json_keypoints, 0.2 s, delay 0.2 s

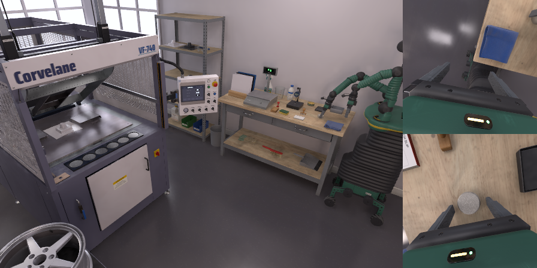R 582 -68 32, 20 0 -98, 0 -100 0, 90. L 330 204 223, 0 0 -100, 0 -100 0, 110. Base. Camera 164 2800 1276, 50 -70 -50, -81 -58 0
{"right": {"points": [558.1, -68.1, 149.5, 582.5, -13.3, 32.0, 582.3, -123.0, 32.0]}, "left": {"points": [329.1, 204.2, 343.1, 329.8, 139.4, 223.2, 329.3, 269.0, 223.1]}, "base": [0.0, 0.0, 0.000]}

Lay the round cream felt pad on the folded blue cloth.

{"right": {"points": [560.1, -68.0, 139.6, 585.0, -13.1, 22.2, 584.8, -122.8, 22.1]}, "left": {"points": [328.9, 203.9, 343.4, 329.5, 139.0, 223.4, 329.0, 268.7, 223.3]}, "base": [0.0, -0.1, 0.000]}
